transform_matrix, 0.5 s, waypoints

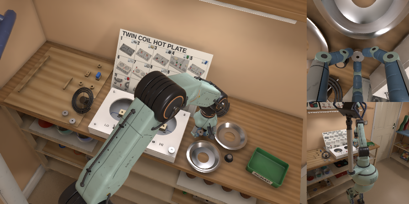R 466 -246 26, 0 0 -100, 4 100 0, 22, tips 0 -19 146, 16 9 145, -17 8 145. Base. Camera -177 -218 1030, 57 17 -80, 35 -94 5
matrix: -0.999 0.045 0.004 0.466 0.045 0.999 0.001 -0.246 -0.004 0.001 -1.000 0.026; gripper: 0.022; thumb: 0.000 -0.019 0.146; index: 0.016 0.009 0.145; middle: -0.017 0.008 0.145
base: 0.000 0.000 0.000

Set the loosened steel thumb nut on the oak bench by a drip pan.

matrix: -0.999 0.041 0.005 0.466 0.041 0.999 -0.002 -0.246 -0.005 -0.002 -1.000 0.023; gripper: 0.007; thumb: 0.000 -0.011 0.142; index: 0.008 0.003 0.141; middle: -0.009 0.003 0.142
